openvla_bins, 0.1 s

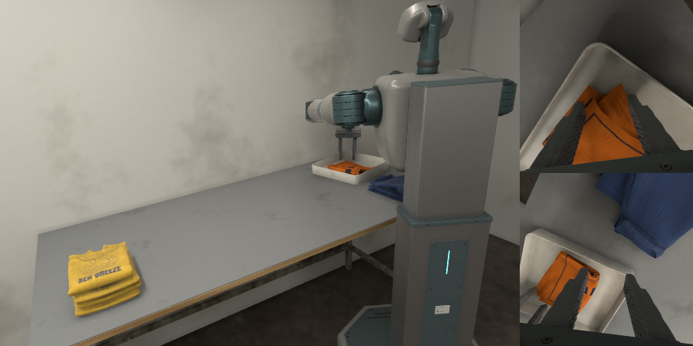R 554 -158 1608, -6 86 51, -52 41 -75, 50. L 476 -84 1959, 5 94 34, 100 -2 -9, 59. Base. Camera 665, -8 -94 -34

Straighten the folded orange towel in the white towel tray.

128 128 128 128 128 128 99 128 130 128 127 123 126 117 128 128 128
